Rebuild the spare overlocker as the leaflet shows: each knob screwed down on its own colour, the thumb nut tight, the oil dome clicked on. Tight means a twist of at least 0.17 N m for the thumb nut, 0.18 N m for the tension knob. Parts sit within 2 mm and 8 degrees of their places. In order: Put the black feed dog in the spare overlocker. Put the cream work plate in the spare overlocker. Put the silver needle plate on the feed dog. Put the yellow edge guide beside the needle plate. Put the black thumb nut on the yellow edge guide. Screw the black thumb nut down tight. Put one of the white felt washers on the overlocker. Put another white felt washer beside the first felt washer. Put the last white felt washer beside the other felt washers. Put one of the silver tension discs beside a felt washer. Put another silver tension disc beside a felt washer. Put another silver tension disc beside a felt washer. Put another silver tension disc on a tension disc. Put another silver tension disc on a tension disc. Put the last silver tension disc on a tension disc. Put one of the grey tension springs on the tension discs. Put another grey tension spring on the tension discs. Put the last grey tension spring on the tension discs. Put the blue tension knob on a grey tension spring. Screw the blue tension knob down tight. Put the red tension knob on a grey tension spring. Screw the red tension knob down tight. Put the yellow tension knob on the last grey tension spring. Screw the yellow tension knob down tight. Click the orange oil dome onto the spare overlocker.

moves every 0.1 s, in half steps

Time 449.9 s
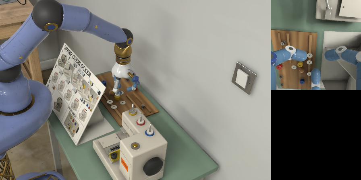C537 R494705520500600499400500490037t500474633i523513633m477513633e439601476

R461548587500480498500
R465552587500482500500
R463552589502482500500
R461552585502482500500
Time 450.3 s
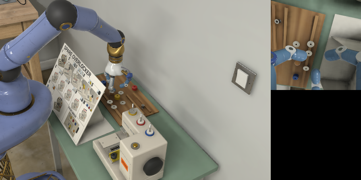C537 R487715537500600498403500478037t500474633i523513633m477513633e447606487

R459552582502482500500
R461554583502484498500
R459552582500482498500
R457550580500480500500
